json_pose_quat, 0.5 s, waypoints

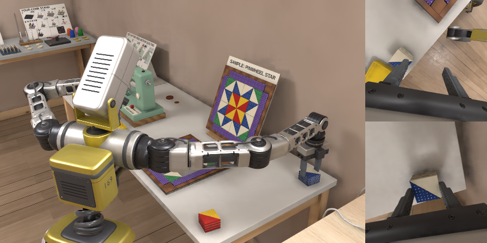R 410 -656 827, 0 0 -100, 72 -69 0, 55. L 369 180 902, 0 0 -100, -99 17 0, 74. Base. Camera -831 -671 1658, 82 35 -46, 37 -93 -4
{"right": {"position": [0.410, -0.656, 0.827], "rotation": [0.001, -0.919, -0.394, -0.001], "gripper": 0.055}, "left": {"position": [0.369, 0.180, 0.902], "rotation": [0.001, -0.646, 0.763, -0.001], "gripper": 0.074}, "base": [0.000, 0.000, 0.000]}

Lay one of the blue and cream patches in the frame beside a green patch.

{"right": {"position": [0.402, -0.618, 0.845], "rotation": [0.001, -0.940, -0.340, 0.000], "gripper": 0.049}}
